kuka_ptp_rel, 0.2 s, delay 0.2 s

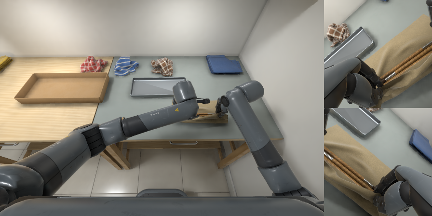R joints 4 30 -11 112 25 -89 21, 497 -293 45, -30 0 -95, 95 0 -30, 0, tips 18 46 121, 24 58 125, 6 54 123, -14 43 57. L joints 43 11 -63 91 24 -91 74, 497 -97 45, -29 0 -96, -96 0 29, 0, tips 18 -45 120, 24 -58 125, 6 -54 122, -14 -43 56. Torso joints 663. Base. Head 0 54. Camera 123 0 628, 58 0 -81, 0 -100 0

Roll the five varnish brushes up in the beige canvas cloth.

R: PTP_REL {A1 -3.25, A2 -0.19, A3 0.14, A4 2.56, A5 -1.94, A6 2.97, A7 0.02}
L: PTP_REL {A1 -1.34, A2 1.04, A3 -1.84, A4 2.58, A5 -3.61, A6 0.24, A7 1.90}
L: GRIP(0.1)
